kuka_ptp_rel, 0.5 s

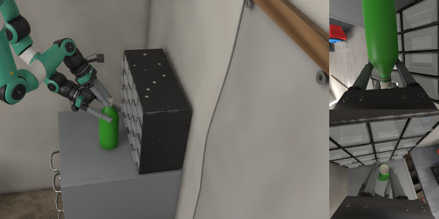R joints -39 -2 105 149 85 60, 332 -90 1074, 54 -22 -81, -39 -92 0, 28. L joints -41 8 40 0 26 0, 350 -104 1014, 73 -63 -27, 66 76 0, 58. Torso joints 640. Base. Camera 82 -1142 1916, 32 71 -63, 93 -35 9

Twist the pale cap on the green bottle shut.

R: PTP_REL {A1 -1.88, A2 14.28, A3 -18.79, A4 -3.43, A5 14.41, A6 28.83}
R: GRIP(0.2)
L: PTP_REL {A1 -0.03, A2 -0.04, A3 0.07, A4 0.06, A5 -0.03, A6 -0.04}
L: GRIP(49.6)
